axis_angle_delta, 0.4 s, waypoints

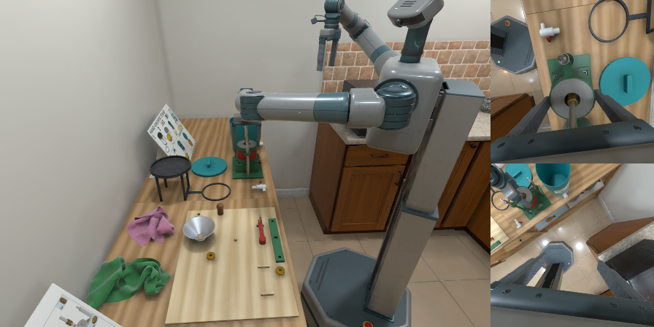R 396 -274 514, 0 0 -100, -19 -98 0, 128. L 686 10 148, 2 -2 -100, 86 52 0, 110. Base. Camera 94 1114 771, 41 -76 -51, -88 -47 -1

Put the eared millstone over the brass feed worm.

right position: -0.1 0.0 0.0; rotation: -0.95 -0.30 0.00 0.1
left position: -0.2 -0.1 -0.1; rotation: -0.89 -0.36 -0.27 1.8; gripper: 12.5
base: 0.0 0.0 0.0
